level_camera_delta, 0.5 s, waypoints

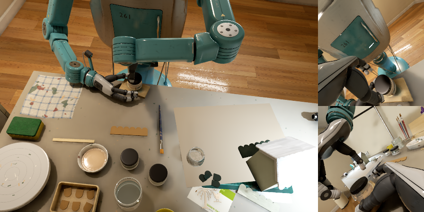R -59 694 553, 93 21 31, 33 -6 -94, 92, tips 15 -7 124, 21 100 125, 4 100 125. L -54 636 574, 0 100 0, 8 0 -100, 72, tips 15 -4 124, 21 -90 126, 4 -91 126. Camera 1485, 6 83 55, 100 -8 0

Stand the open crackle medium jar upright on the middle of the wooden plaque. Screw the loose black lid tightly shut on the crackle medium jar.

R508501500499512500501t500499500i500500500m500500500 L505504492500442500501t500500500i500500500m500500500
